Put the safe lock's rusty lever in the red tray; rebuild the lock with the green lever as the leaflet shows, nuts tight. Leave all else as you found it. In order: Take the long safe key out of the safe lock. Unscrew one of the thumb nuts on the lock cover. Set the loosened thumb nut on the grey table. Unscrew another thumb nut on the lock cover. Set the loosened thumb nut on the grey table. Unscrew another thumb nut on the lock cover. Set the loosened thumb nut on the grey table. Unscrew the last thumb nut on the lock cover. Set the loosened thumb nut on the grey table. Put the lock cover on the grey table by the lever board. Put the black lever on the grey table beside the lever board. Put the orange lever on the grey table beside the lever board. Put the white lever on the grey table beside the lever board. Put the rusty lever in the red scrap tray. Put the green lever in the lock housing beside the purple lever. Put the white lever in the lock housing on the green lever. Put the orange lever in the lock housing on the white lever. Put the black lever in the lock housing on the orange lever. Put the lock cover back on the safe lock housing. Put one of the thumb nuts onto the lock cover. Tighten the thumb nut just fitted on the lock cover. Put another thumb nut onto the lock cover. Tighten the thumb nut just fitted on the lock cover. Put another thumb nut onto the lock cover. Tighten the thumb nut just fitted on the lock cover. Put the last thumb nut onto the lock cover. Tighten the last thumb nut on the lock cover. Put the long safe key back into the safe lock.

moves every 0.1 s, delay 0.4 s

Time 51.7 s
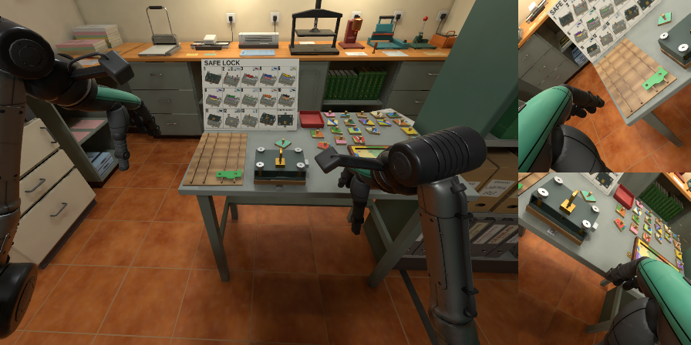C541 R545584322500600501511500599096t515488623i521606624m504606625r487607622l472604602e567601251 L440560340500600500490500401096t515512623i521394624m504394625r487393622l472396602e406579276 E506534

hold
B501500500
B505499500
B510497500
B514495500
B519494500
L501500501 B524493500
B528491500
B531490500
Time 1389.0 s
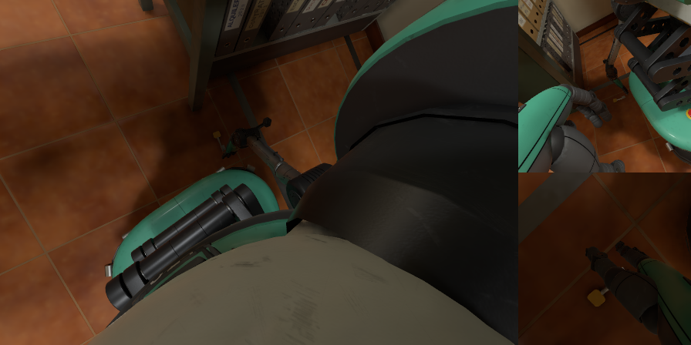C570 R539713305458569559540573444048t569588586i534644596m506657598r477648593l451624582e562591246 L430566218510598485418499442049t515485624i524421625m507421625r490460566l479461559e420499135 E460562

B527512494
B531514493
B531514492
B526512493
R500500500 B517508496
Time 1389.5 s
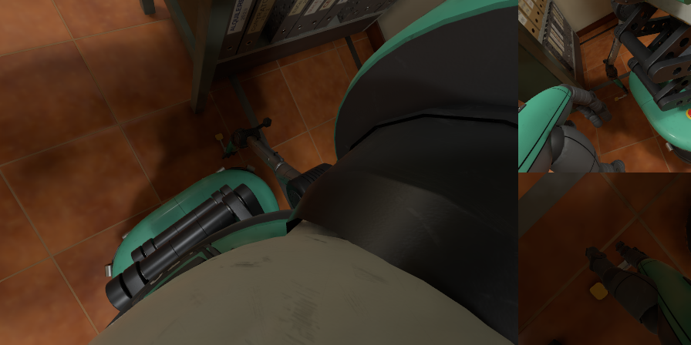C570 R539713305458568559540573444048t569588586i534644596m506657598r477648593l451624582e562591246 L430566218510598485418499442049t515485624i524421625m507421625r490460566l479461559e420499135 E460562

hold
hold
hold
hold
hold
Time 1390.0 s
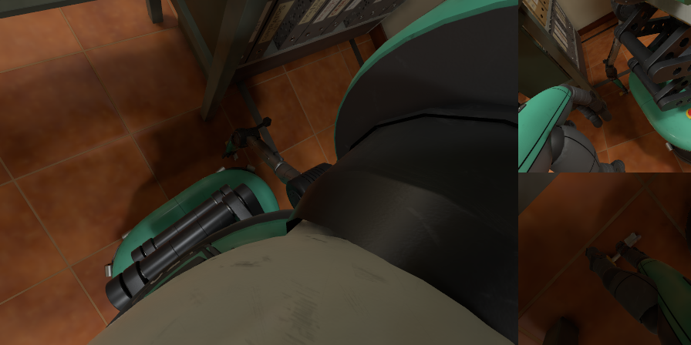C570 R540713305458569559540573444048t569588586i534644596m506657598r477648593l451624582e563591246 L430566218510598485418500442049t515485624i524421625m507421625r490460566l479461559e420498135 E460562

hold
hold
hold
R502501498500502501500i500502498m500499501r500499501l500499501
R504503496501503502500i500498502m500495506r501495505l500496505
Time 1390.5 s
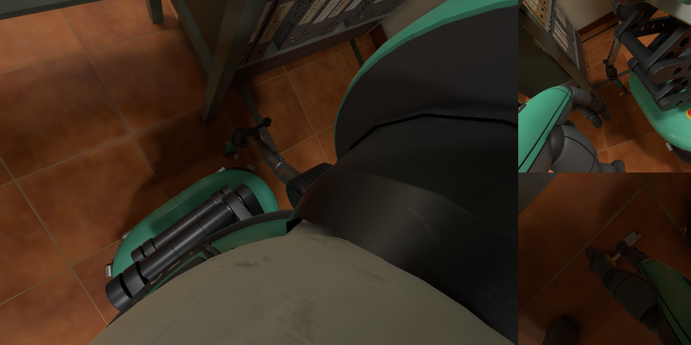C570 R539713305458569559540573444048t569588586i534644596m506657598r477648593l451624582e562591246 L430566218510598485418499442049t515485624i524421625m507421625r490460566l479461559e420499135 E460562

R506503495501504502500
R506503496501504502500i500495505m500494507r501494507l501495506
R506503495501504503500i499495505m500489510r501492508l502492508
R505504496501504503500i499493507m500487512r501490510l502492507
R505503496501504502500i498488511m500486511r501486511l503490508
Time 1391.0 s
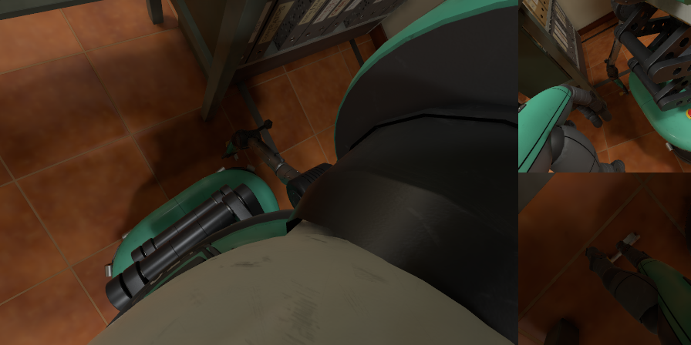C570 R541714304459567561536574444045t569588586i534642598m506653603r478644598l451621586e563591246 L430566218510598485418499442049t515485624i524421625m507421625r490460566l479461559e420499135 E460562

R506503497501504502500i499492507l501495504
R506503495501504502500i498485510m500491506r501491506l502493505
R506503495501504503500i499493504m500489506r502489506l502492505
R505503495501503503500i499491505m500489505r502489506l502492504
R506503495500503502500i499490504m500489504r502489505l502492504
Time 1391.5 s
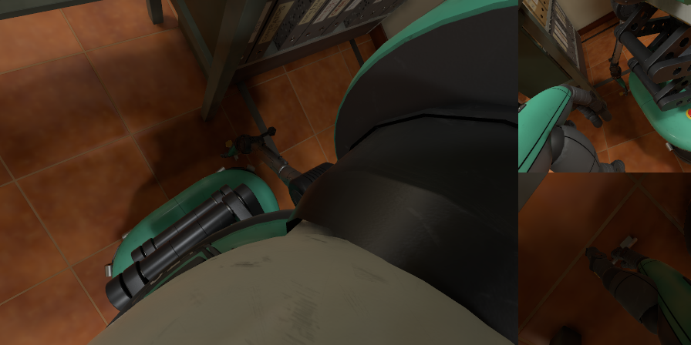C570 R544716302460564566529577442030t569588586i532630610m506635618r479628612l454609597e564591247 L430566218510598485418499442049t515485624i524421625m507421625r490460566l479461559e420499135 E460562

R505502495500504502500i499490504m500488504r501489504l502492503
R506502495501504502500i499490504m500488504r501489503l503491503
R504503496501503502500i500499500m500498501r499500500l500501500
R502504499t499501500i499498501m500496501r500498501l501498501
R500504500t497502499i499496501m500494502r501494501l501496501
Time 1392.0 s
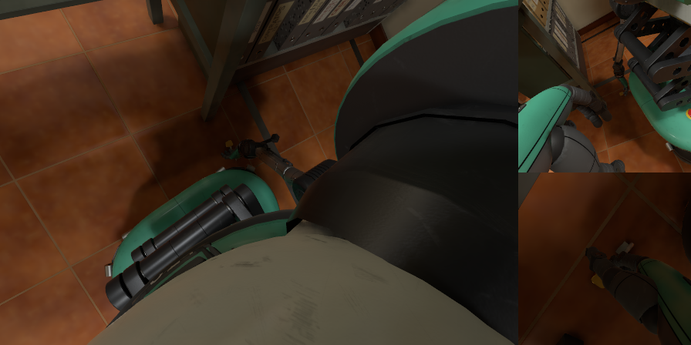C570 R547717299462562569521578442013t569588586i530613618m506618626r482611621l458597603e566591248 L430566218510598485418499442049t515485624i524421625m507421625r490460566l479461559e420499135 E460562

R500504500t495504499i499493502m500490503r502490502l502493502
R500503500t495503499i499494502m500492502
Rt503498501i500498500m500503499r500503500l500499500
Rm500506498r499505499
hold
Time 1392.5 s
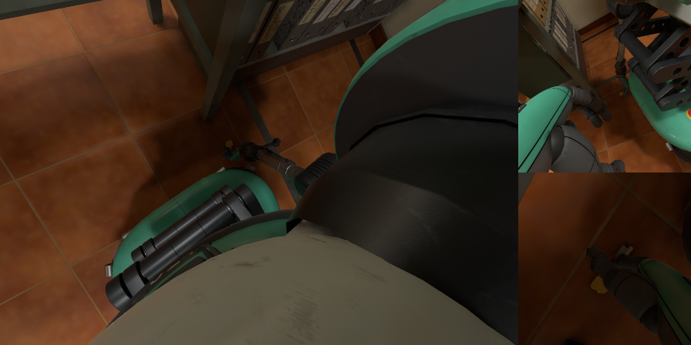C570 R548719298463560571518579442002t566590586i529606621m505607630r483601623l460590606e567591252 L430566218510598485418499442049t515485624i524421625m507421625r490460566l479461559e420499135 E460562

Ri500501500
R499502498
R498504497
R497504498500500501500
R499504499e502500521
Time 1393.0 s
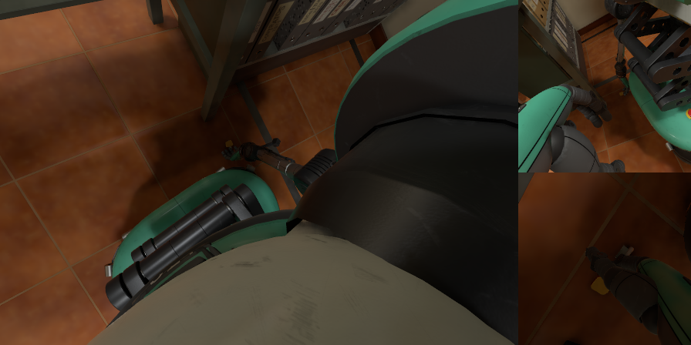C570 R548719299463560571518579442004t569588587i528604621m506610628r482604623l460589606e567591253 L430566218510598485418499442049t515485624i524421625m507421625r490460566l479461559e420499135 E460562

R499505498e500499526
R503505500500500499500e496499526
R503503502m501504500e493500519
R503502504m501507499e492500512
Rm503510499e493500506
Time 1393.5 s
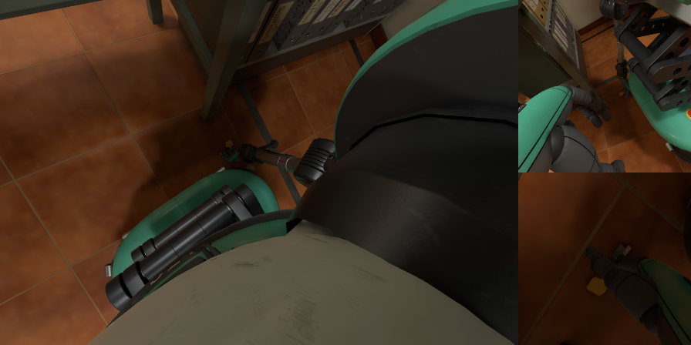C570 R547722297463560571518579442003t569588587i528604621m505607629r482604623l460589606e566591261 L430566218510598485418500442049t515485624i524421625m507421625r490460566l479461559e420499135 E460562

Rm503512498
R500500504m504514497
Rm505516497
Rm502508499
Rt503494504i499500501
